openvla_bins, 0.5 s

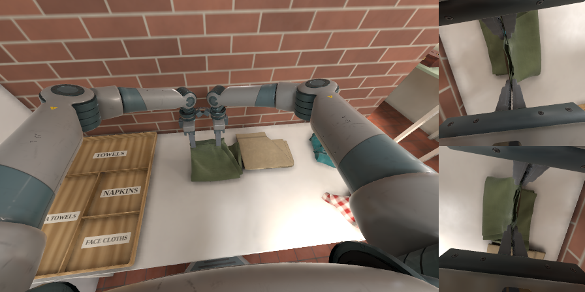R -6 -18 818, 0 70 72, -12 -71 69, 5. L -133 -9 810, 1 70 71, 11 71 -70, 5. Base. Head -7 51. Camera 1572, 0 -63 -78

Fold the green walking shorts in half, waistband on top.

127 128 141 125 128 128 5 127 127 140 127 128 128 9 128 128 128 128 128
